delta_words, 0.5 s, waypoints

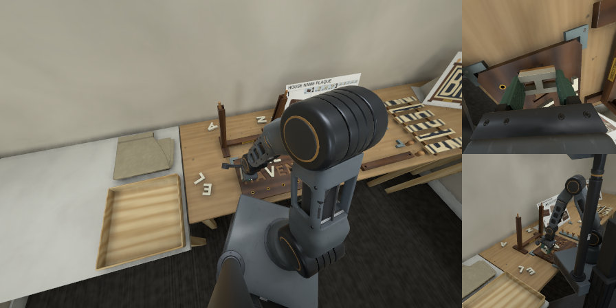R 69 670 285, -8 98 18, -14 -19 97, 55. Base. Head 17 60. Camera 1497, 0 87 50, 100 0 0

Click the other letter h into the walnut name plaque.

R right 17 down 27 near 3 tipnear 10 ccw 5 tipright 5 close 10 B500500500
